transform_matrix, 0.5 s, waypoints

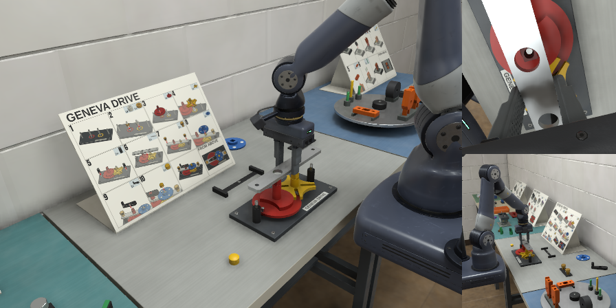R 346 155 960, 0 0 -100, 100 0 0, 35. Base. Camera -114 807 1406, 63 -63 -46, -72 -69 -4
matrix: 0.003 1.000 0.003 0.346 1.000 -0.003 -0.001 0.155 -0.001 0.003 -1.000 0.960; gripper: 0.035
base: 0.000 0.000 0.000

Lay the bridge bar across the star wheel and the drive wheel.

matrix: 0.003 1.000 0.003 0.346 1.000 -0.003 0.000 0.157 0.000 0.003 -1.000 0.955; gripper: 0.000
